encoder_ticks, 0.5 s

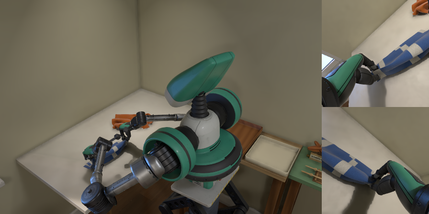R joints 47 31 -57 101 16 -74 57, 552 -78 55, 9 0 -100, 100 0 9, 3, tips 16 32 125, 25 48 125, 5 51 125, -10 43 56, -22 42 50. L joints 49 47 -60 107 27 -64 54, 544 157 59, 9 -1 -100, -99 6 -9, 3, tips 15 -37 126, 23 -55 126, 7 -55 125, -10 -43 56, -22 -41 51. Torso joints 276. Base. Camera -424 848 1072, 52 -68 -51, -79 -61 0
2577,2396,1395,3194,2229,1206,2695,3,16,32,125,25,48,125,5,51,125,-10,43,56,-22,42,50,2604,2587,1366,3264,2353,1316,2666,3,15,-37,126,23,-55,126,7,-55,125,-10,-43,56,-22,-41,51,276,0,0,2048

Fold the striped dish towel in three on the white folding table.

2548,2401,1384,3193,2201,1228,2712,0,17,53,118,21,40,122,5,43,121,-11,43,56,-21,42,50,2584,2592,1339,3258,2320,1348,2695,0,17,-60,117,21,-43,122,6,-46,121,-10,-44,55,-21,-41,51,275,0,0,2048
